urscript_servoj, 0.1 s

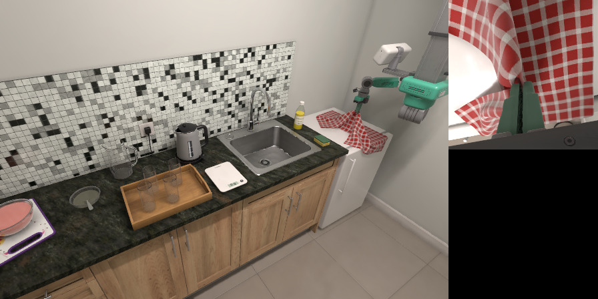R joints 78 100 -94 114 98 -82 36, 412 -169 1017, 0 1 -100, -3 -100 -1, 2. Torso joints 150. Base. Camera -566 1566 1837, 72 -41 -57, -50 -87 -1
servoj([1.3613, 1.7421, -1.6407, 1.9820, 1.7081, -1.4352, 0.6305])
rq_move(250)
set_torso([0.150])
set_base([0.000, 0.000, 0.0000])

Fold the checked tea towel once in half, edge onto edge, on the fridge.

servoj([1.3995, 1.6992, -1.7166, 1.9354, 1.6413, -1.3874, 0.5453])
rq_move(251)
